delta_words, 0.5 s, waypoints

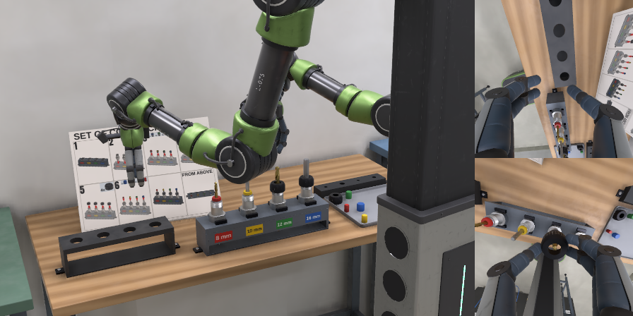R 67 624 1751, 1 100 0, 74 -1 67, 34, tips 0 -26 145, 12 26 146, -12 24 146. L -277 633 1601, 0 100 0, -14 1 99, 41, tips 0 29 145, 12 -28 147, -12 -29 147. Base. Camera 1690, -1 35 94, 100 3 0

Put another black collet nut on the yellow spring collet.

R left 67 down 18 near 54 ccw 19 tipleft 1 close 14t500510497i500492498m500492498 L right 0 open 1t500500500i500500500m500499500 B500500500
